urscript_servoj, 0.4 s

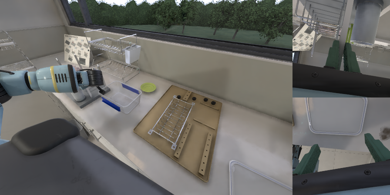R joints 123 79 -73 123 108 -111 36, 354 -382 1107, 0 0 -100, 20 -98 0, 90. L joints 126 77 -116 111 33 -101 -66, 454 608 999, 16 85 -50, -98 19 0, 11. Torso joints 437. Base. Head 26 43. Camera 171 37 1353, 65 33 -68, 45 -90 0
servoj([2.1487, 1.3788, -1.2686, 2.1536, 1.8771, -1.9397, 0.6345]) # right
rq_move(48) # right
servoj([2.1908, 1.3455, -2.0283, 1.9329, 0.5748, -1.7688, -1.1514]) # left
rq_move(229) # left
set_torso([0.437])
set_base([0.000, 0.000, 0.0000])
set_head([0.4620, 0.7515])

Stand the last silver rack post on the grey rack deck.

servoj([2.1735, 1.3397, -2.0337, 1.9274, 0.5663, -1.7619, -1.1344]) # left
rq_move(255) # left
set_base([0.000, 0.000, 0.0002])
